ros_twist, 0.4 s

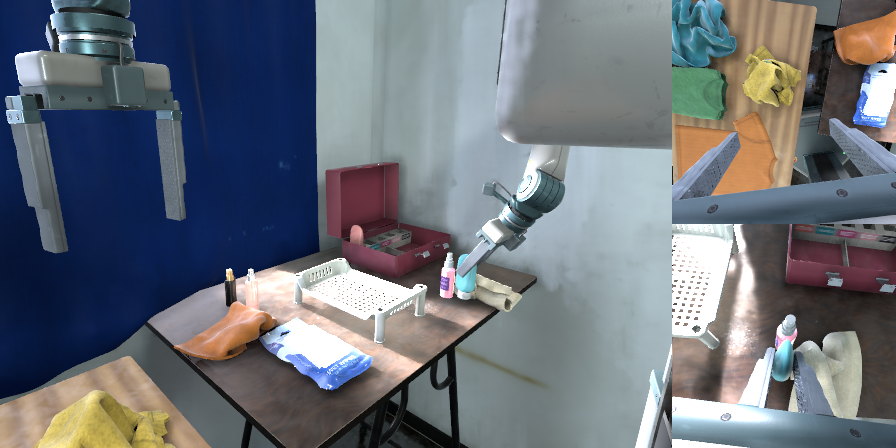R 244 -505 90, 53 -18 -83, -31 -95 0, 26. L 483 199 343, 0 0 -100, 0 -100 0, 128. Base. Camera 70 455 461, 47 -84 -27, -87 -49 1

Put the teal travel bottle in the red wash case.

right_twist: {linear: {x: -0.017, y: -0.075, z: 0.103}, angular: {x: 0.00, y: 0.00, z: 0.00}}
right_gripper: {position: 0.022}
left_twist: {linear: {x: 0.000, y: 0.000, z: 0.000}, angular: {x: 0.00, y: 0.00, z: 0.00}}
left_gripper: {position: 0.128}
cmd_vel: {linear: {x: 0.000, y: 0.000}, angular: {z: 0.000}}
